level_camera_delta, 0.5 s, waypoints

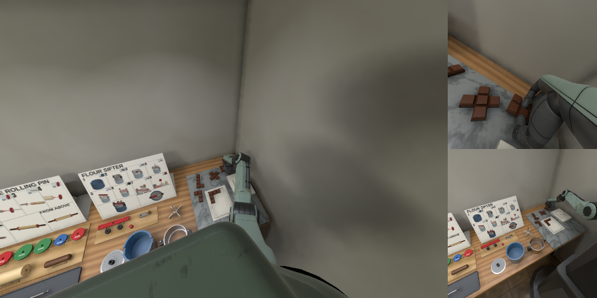R 16 887 619, -13 99 -5, -36 0 93, 9, tips 23 35 129, 24 74 131, 8 52 79, -13 49 71. Base. Head 67 47. Camera 915, 0 74 68, 100 0 0

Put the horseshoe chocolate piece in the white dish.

R499483500500500500491t501506498i501494497m500502497r500502497 B500500500 E500500
